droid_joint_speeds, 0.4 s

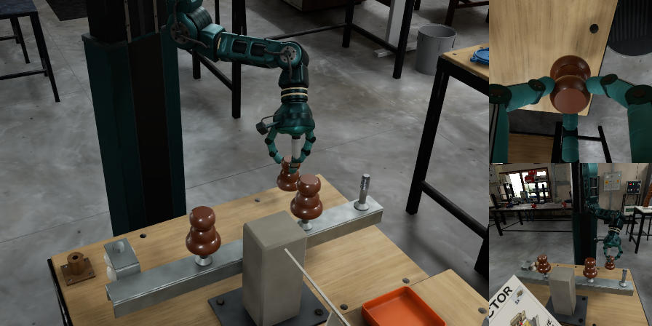R joints -18 -2 93 -36 -73 -115, 406 38 117, 0 0 -100, -74 68 0, 40, tips 0 -29 151, 24 14 152, -24 14 151. Torso joints 823. Base. Camera 1074 -874 878, -55 62 -56, 74 67 1

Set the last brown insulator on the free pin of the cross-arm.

[0.25, 0.30, 0.46, 0.37, -0.31, -0.97, 0.83, 0.000, 0.000, 0.000, 0.000, 0.000, 0.000, 0.000, 0.000, 0.000, 0.000, 0.000, 0.000, 0.000]
